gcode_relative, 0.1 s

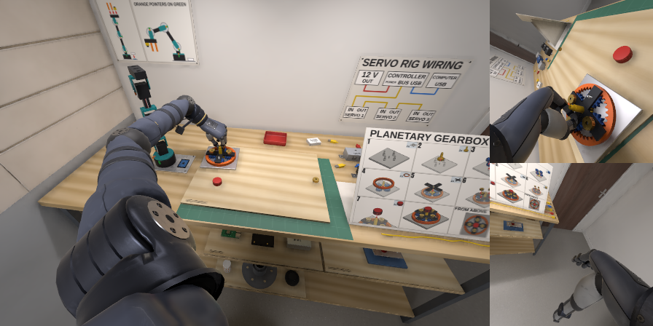R 388 -434 268, 0 0 -100, 100 0 0, 96, tips 15 -12 123, 21 106 124, 4 106 125, -13 107 122, -28 104 102. L 446 681 55, 22 15 -96, -56 83 0, 0, tips 15 -41 122, 18 -48 122, 6 -45 63, -10 -43 56, -22 -41 51. Base. Head 52 40. Camera 102 67 546, 47 60 -64, 79 -62 0

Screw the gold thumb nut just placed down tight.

T2 G91 G1 X0.0 Y0.0 Z0.0 A0.0 B0.0 C0.0 S9.9
T2 M100 (thumb) -0.4 7.6 1.0
T2 M100 (index) -1.3 -8.0 1.3
T2 M100 (middle) 0.0 0.0 1.6
T2 M100 (ring) 0.0 1.0 2.1
T2 M100 (little) 0.4 0.6 2.5
